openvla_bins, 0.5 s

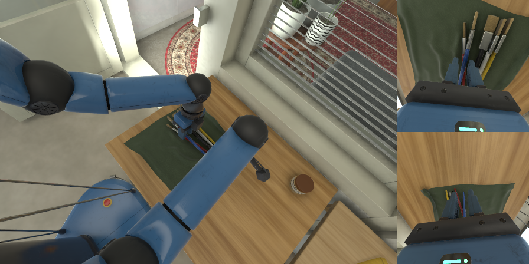R 84 97 617, -10 43 90, -60 69 -40, 25. L -46 1 705, -19 52 83, 68 -54 49, 24. Base. Camera 679, 9 -43 -90

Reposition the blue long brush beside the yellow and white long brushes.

128 128 128 128 128 128 69 126 131 136 128 129 129 79 128 128 128
